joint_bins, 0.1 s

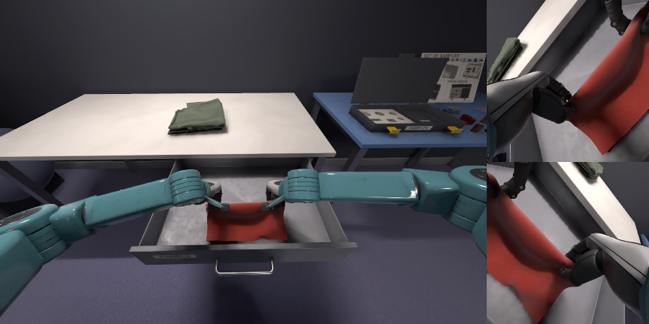R joints 92 36 -99 113 -137 69 -103, 520 -102 755, -9 -2 -100, 98 18 -10, 6, tips 16 40 123, 22 61 125, 5 60 125. L joints 71 34 -75 113 35 -83 67, 516 98 754, -10 1 -99, -99 14 10, 5, tips 18 -40 122, 22 -60 125, 4 -60 124. Torso joints 184. Base. Head 0 42. Camera 207 0 1242, 74 0 -67, 0 -100 0

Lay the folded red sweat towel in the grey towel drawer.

127 124 128 119 132 125 123 0 128 128 128 128 128 128 128 128 128 128 126 129 120 131 132 124 0 128 128 128 128 128 128 128 128 128 128 128 128 128 128 128
